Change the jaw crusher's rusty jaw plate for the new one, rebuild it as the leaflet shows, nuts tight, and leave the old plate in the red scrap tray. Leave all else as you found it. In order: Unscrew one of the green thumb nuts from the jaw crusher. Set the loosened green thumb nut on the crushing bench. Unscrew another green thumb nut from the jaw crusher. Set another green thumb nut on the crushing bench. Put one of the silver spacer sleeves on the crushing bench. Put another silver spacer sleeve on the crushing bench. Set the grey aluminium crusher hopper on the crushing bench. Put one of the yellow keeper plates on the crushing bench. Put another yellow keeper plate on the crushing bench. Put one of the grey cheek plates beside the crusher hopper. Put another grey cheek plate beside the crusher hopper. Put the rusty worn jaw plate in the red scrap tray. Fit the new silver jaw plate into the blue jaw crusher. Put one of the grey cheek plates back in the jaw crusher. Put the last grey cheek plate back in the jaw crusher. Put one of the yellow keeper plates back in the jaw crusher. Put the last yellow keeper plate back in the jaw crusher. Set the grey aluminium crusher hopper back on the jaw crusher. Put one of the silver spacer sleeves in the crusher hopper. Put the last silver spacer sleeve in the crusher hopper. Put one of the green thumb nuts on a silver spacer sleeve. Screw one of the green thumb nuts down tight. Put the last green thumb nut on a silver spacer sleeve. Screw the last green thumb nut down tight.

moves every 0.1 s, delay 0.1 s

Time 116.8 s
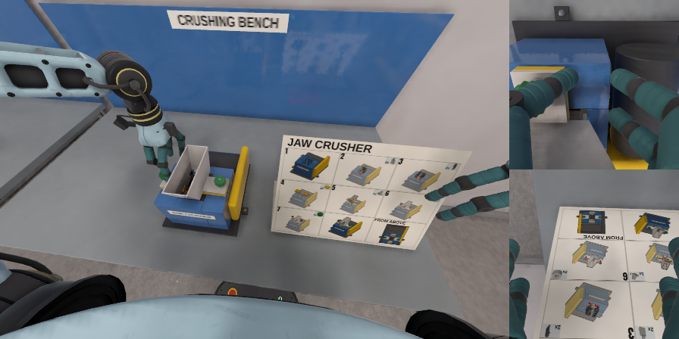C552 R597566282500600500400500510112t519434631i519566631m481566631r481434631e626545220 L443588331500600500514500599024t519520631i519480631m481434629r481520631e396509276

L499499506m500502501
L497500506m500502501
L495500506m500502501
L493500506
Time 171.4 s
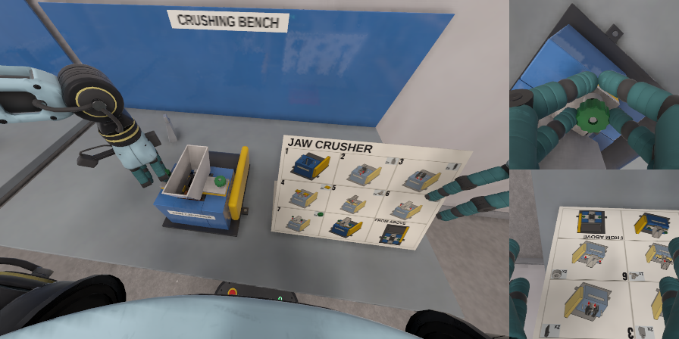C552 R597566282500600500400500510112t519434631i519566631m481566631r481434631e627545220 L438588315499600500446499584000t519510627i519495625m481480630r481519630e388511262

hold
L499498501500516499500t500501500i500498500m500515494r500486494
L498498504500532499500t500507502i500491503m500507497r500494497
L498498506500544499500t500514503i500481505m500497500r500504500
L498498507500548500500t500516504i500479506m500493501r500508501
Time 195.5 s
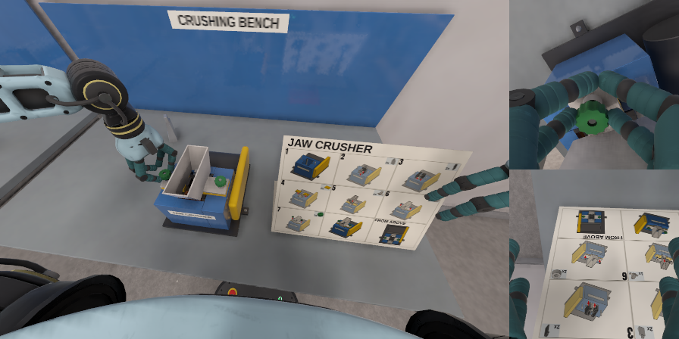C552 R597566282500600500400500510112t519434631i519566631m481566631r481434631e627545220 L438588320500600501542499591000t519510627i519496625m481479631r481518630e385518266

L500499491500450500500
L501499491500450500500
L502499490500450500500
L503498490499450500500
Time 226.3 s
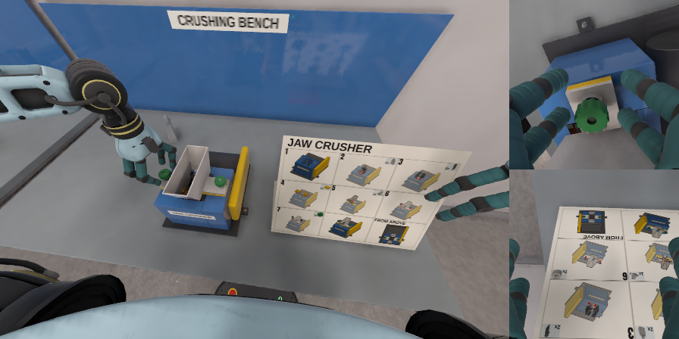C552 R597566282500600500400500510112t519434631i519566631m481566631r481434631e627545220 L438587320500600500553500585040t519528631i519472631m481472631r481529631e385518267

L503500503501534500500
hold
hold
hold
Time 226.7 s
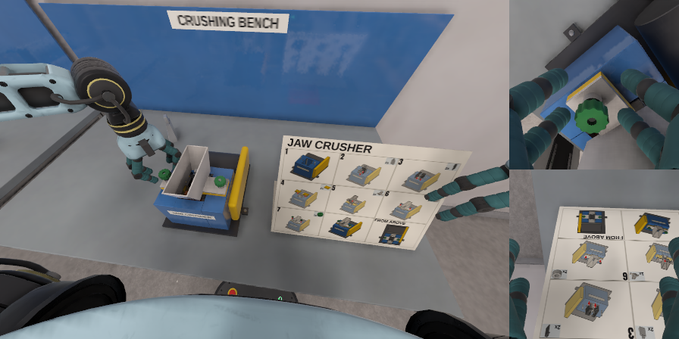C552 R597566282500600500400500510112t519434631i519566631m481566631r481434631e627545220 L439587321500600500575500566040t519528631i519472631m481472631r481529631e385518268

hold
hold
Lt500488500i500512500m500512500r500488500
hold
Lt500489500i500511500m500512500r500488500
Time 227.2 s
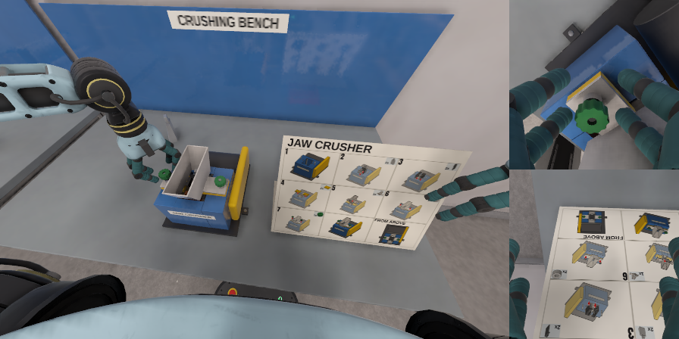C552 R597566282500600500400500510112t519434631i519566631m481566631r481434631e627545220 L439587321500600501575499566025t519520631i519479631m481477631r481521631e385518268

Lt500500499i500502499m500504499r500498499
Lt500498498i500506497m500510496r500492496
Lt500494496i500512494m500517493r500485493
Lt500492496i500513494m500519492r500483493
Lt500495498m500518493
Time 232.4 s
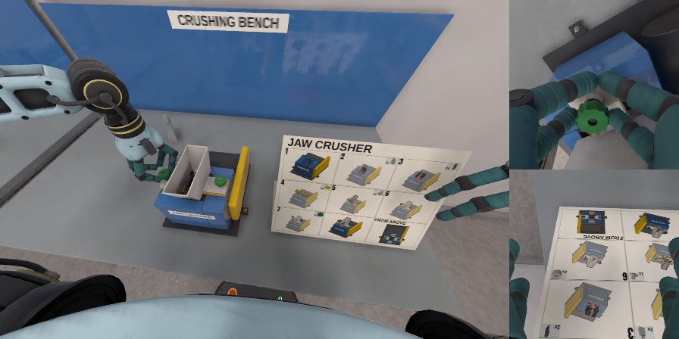C552 R597566282500600500400500510112t519434631i519566631m481566631r481434631e627545221 L438587320500600501549499587000t519510627i519495625m481479631r481519630e385519267

L498499492500451500500
L498498492500450500500
L499498491500450500500
L500498491500450500500e501494493
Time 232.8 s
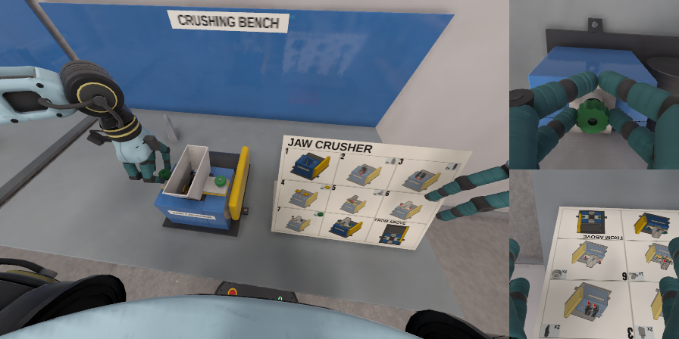C552 R597566282500600500400500510112t519434631i519566631m481566631r481434631e627545221 L437587317500600501494499600000t519510627i519495625m481479631r481519630e385516264

L501498492500450499500
L502498493500459499500
L501498496500474500500r500485494
hold
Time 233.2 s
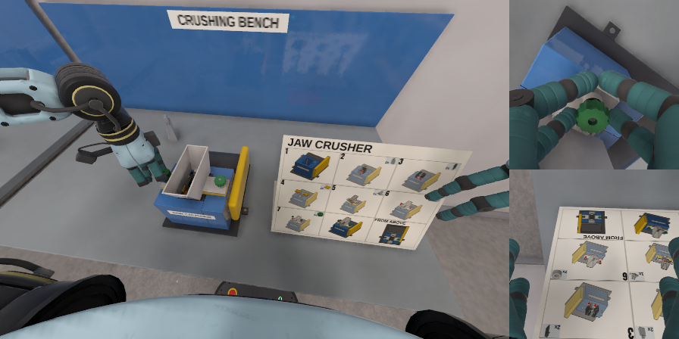C552 R597566282500600500400500510112t519434631i519566631m481566631r481434631e627545221 L438587315500600501449499586000t519510627i519495625m481479631r481519630e385514262

hold
hold
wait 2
L499498499500500499500
hold
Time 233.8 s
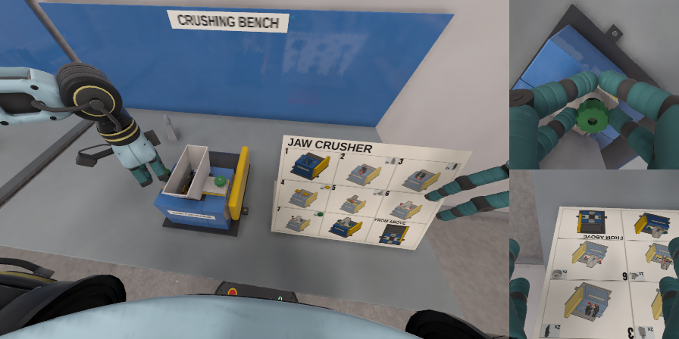C552 R597566282500600500400500510112t519434631i519566631m481566631r481434631e627545221 L438587315499600500446499584000t519510627i519495625m481479631r481519630e385514262

hold
hold
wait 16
L500498500500502500500
L499498502500515500500t500502501i500498501m500515495r500487496
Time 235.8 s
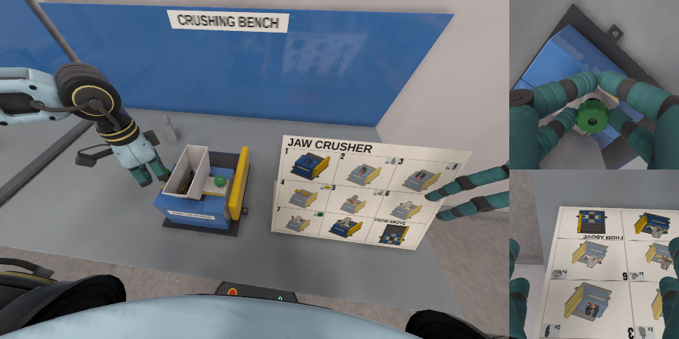C552 R597566282500600500400500510112t519434631i519566631m481566631r481434631e627545220 L438587315500600500446500584000t519510627i519495625m481479631r481519630e385514262

L498498504500531500500t500509503i500489504m500506498r500497499
L498499506501542500500t500515504i500480506m500496500r500506501
L498499506501547499500t500515503i500479505m500493500r500509501
L499500507500549500500m500493500r500509500
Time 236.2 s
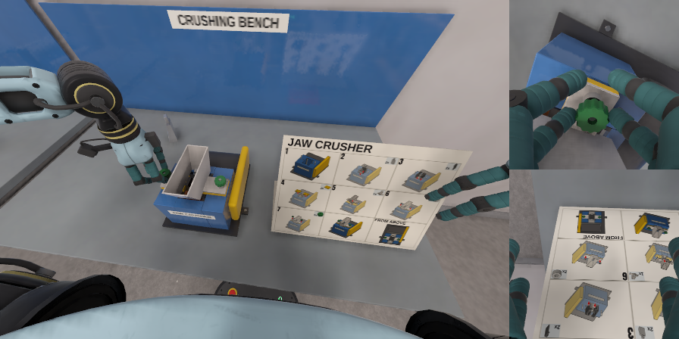C552 R597566282500600500400500510112t519434631i519566631m481566631r481434631e627545220 L437587317500600500484500599028t519523631i519480631m481476631r481523631e385516264

L500501507500549500500r500506500
L502501506500549500500i500497500m500498500r500502500
L503500506500549500500
L503500505500549499500
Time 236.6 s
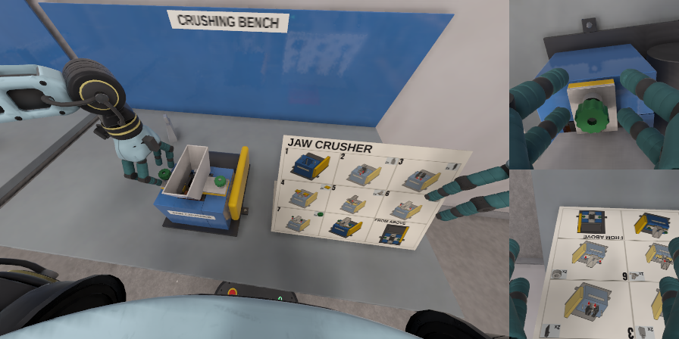C552 R597566282500600500400500510112t519434631i519566631m481566631r481434631e627545220 L438587319500600500540500592040t519528631i519472631m481471631r481528631e385518266

L503500505501547499500
L502500503501534499500
hold
hold
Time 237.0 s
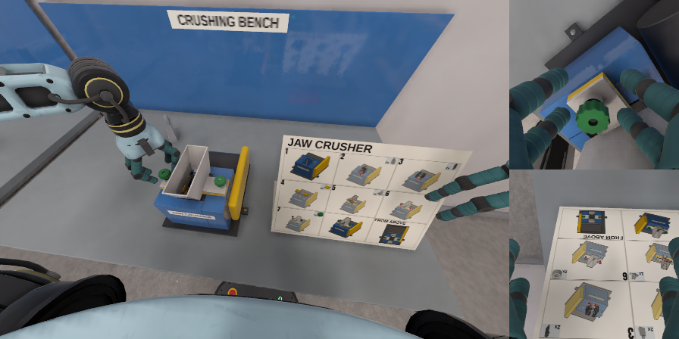C552 R597566282500600500400500510112t519434631i519566631m481566631r481434631e627545220 L439587321501600500575499567040t519528631i519472631m481471631r481528631e385519268

hold
L500499499500500500500
hold
Lt500495500i500505500m500511500r500490500
L500500499
Lt500495500i500505500m500505500r500495500
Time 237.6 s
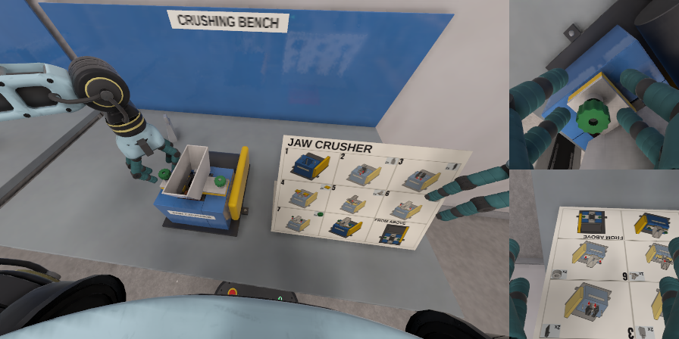C552 R597566282500600500400500510112t519434631i519566631m481566631r481434631e627545220 L439587321501600500576499566036t519525631i519474631m481476631r481524631e385519268

Lt500495500i500505500m500501500r500496500
Lt500495500i500505500r500499500
Lt500497499i500505498m500506498r500494498
Lt500489495i500518493m500521492r500480492
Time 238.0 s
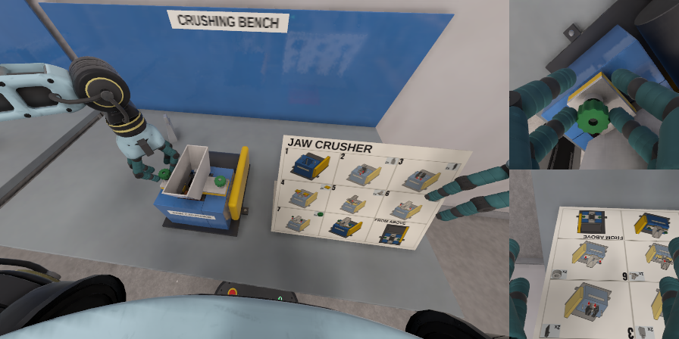C552 R597566282500600500400500510112t519434631i519566631m481566631r481434631e627545220 L439587321501600500575499566024t519519631i519480631m481478631r481521631e385519268

Lt500481491i500530485m500533484r500468484
Lt500481491i500528484m500535481r500466481
Lt500491495i500515491m500533483r500468483
L499499498500491500500t500510505i500485507m500502501r500499501
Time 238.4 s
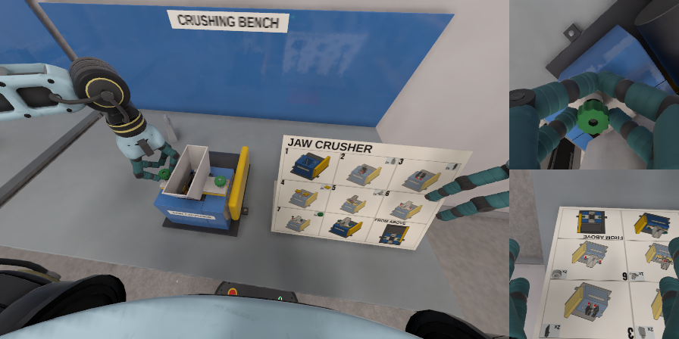C552 R597566282500600500400500510112t519434631i519566631m481566631r481434631e627545220 L439587321501600500576499566000t519508626i519497624m481481631r481518630e385519268

L498499496500476500500e498501498
L497499494500463500500m500503500
L496500493500455500500m500505500r500497500
L497500492500452500500m500506499
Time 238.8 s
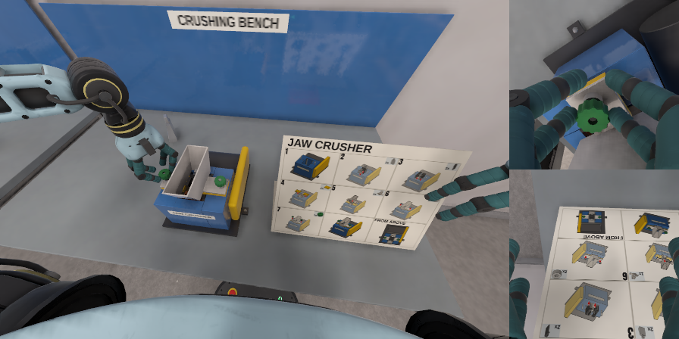C552 R597566282500600500400500510112t519434631i519566631m481566631r481434631e627545220 L438587320501600500555499584017t519517631i519484631m481479632r481520632e384519266

L498500492500451500500m500507498r500496499
L500500492500450500500m500507498r500495499
L501500491500450500500m500508498
L501500491499451500500r500494498
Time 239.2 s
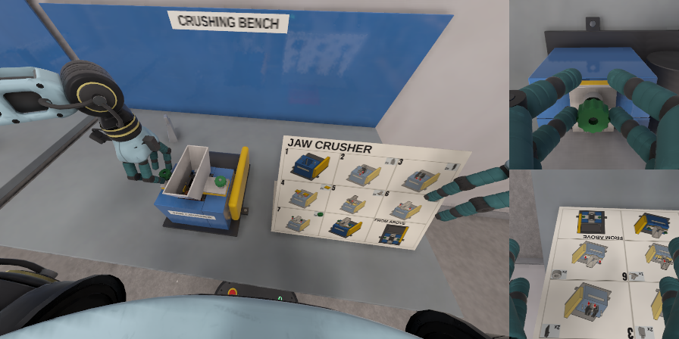C552 R597566282500600500400500510112t519434631i519566631m481566631r481434631e627545220 L438587318501600501501499600019t519518631i519483631m481479632r481520632e384517264

L502500491499451500500m500509497e504491495
L502500493499459500500
L502500495500474501500m500509497r500493498
Lm500509497
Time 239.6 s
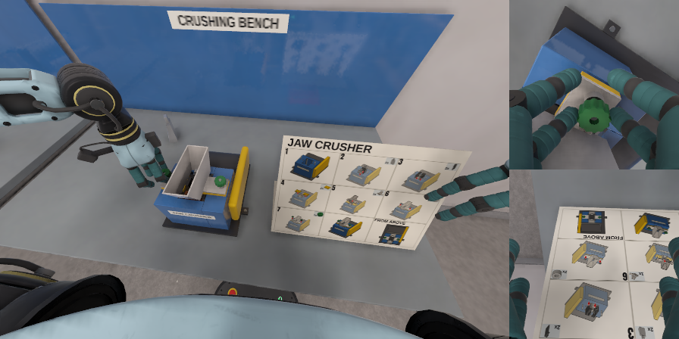C552 R597566282500600500400500510112t519434631i519566631m481566631r481434631e627545221 L438587315500600500451500587019t519518631i519483631m481480632r481520632e385514262

Lm500509497r500492497
Lm500510497r500491497
hold
L499500499500503500500t500506500i500493500m500504497r500497497
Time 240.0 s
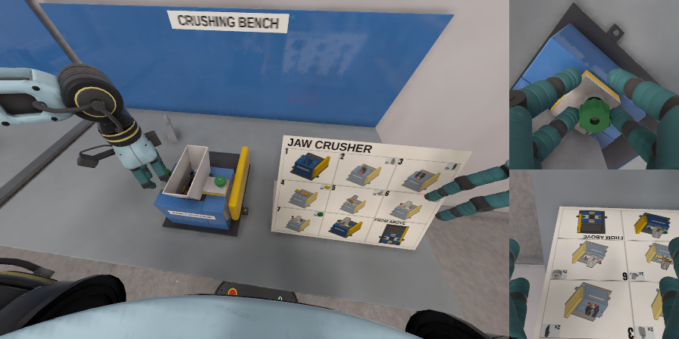C552 R597566282500600500400500510112t519434631i519566631m481566631r481434631e627545221 L438587315499600500445499584019t519518631i519483631m481481632r481520632e386514263

L498500501500516500500t500510500i500489500m500498498r500502498
L497499504500531500500t500509500m500496498r500503498
L497499506500543499500m500495499r500504499
L497499507500547499500m500495500r500504500
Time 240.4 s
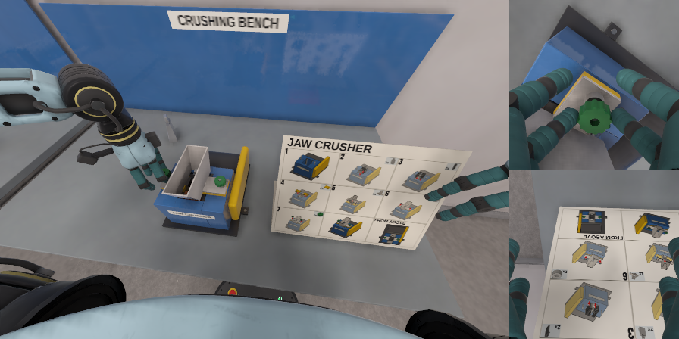C552 R597566282500600500400500510112t519434631i519566631m481566631r481434631e627545220 L438587316499600500464499593038t519527631i519473631m481478630r481523630e385516263

L498500507500549500500m500495501r500504501
L499499508500549500500r500503501
L501499507501549500500m500497501
L502499507501549500500
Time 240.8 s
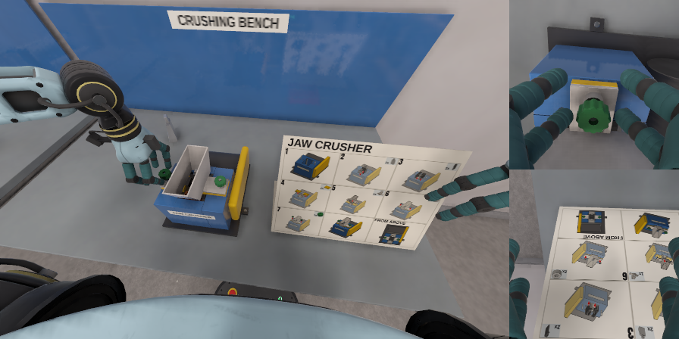C552 R597566282500600500400500510112t519434631i519566631m481566631r481434631e627545220 L437587318500600500520500598040t519528631i519472631m481473630r481527630e385518266

L503499507501549500500
L504499506500547500500e501505509
L503500504500533500500
L501500501500518500500
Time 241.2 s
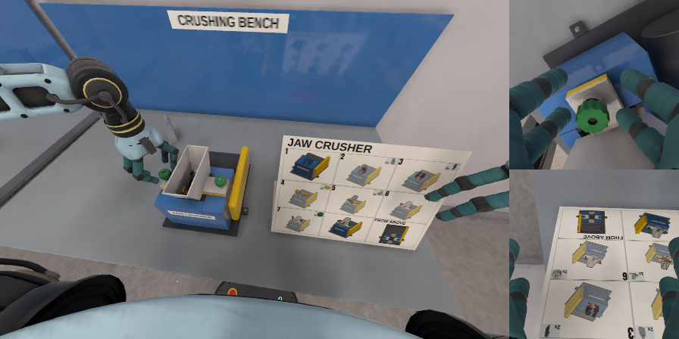C552 R597566282500600500400500510112t519434631i519566631m481566631r481434631e627545220 L438587321500600500569500573040t519528631i519472631m481472631r481527631e385519268

L500500500
hold
hold
hold
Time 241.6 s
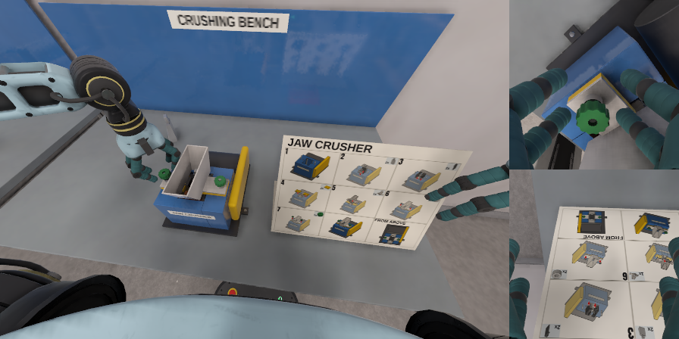C552 R597566282500600500400500510112t519434631i519566631m481566631r481434631e627545220 L439587321500600500576500565040t519528631i519472631m481472631r481527631e385519269

Lt500490500i500511500m500510500r500490500
Lt500491498i500514497m500513497r500487497
Lt500497500i500504500m500503500r500497500
Lt500497500i500504500r500500501
Lt500488497i500517494m500519494r500482494
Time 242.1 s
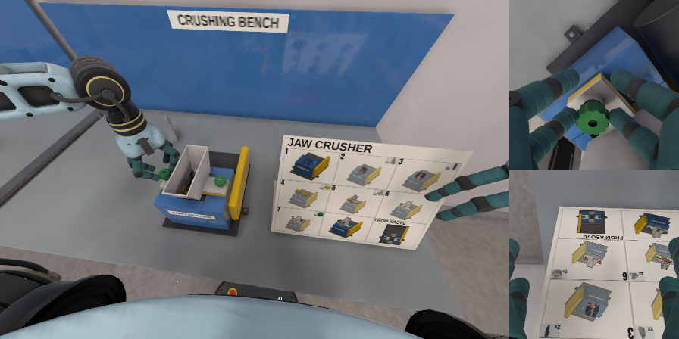C552 R597566282500600500400500510112t519434631i519566631m481566631r481434631e627545220 L439587321500600500575500566024t519521630i519481630m481477631r481521630e385519269

Lt500475489i500535481m500538481r500463481
Lt500471482i500541469m500546468r500455468
Lt500485491i500523483m500540475r500461475
L500499497500492500500t500510505i500485507m500502501r500500501
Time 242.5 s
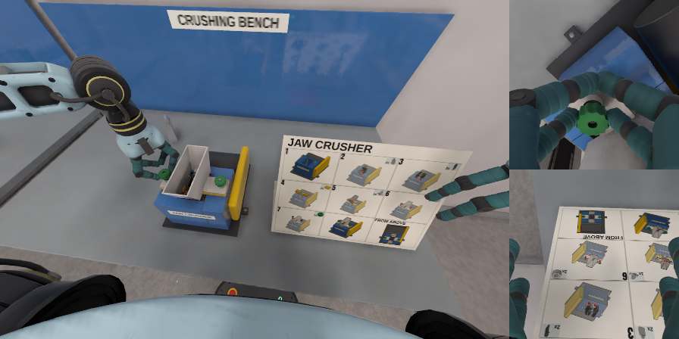C552 R597566282500600500400500510112t519434631i519566631m481566631r481434631e627545220 L439587321500600500575500566000t519507626i519498624m481481630r481517630e385519268

L498499495500476500500m500502501
L497499493500462500500m500504501
L496500491500454500500
L497500491500451500500m500507499r500497500
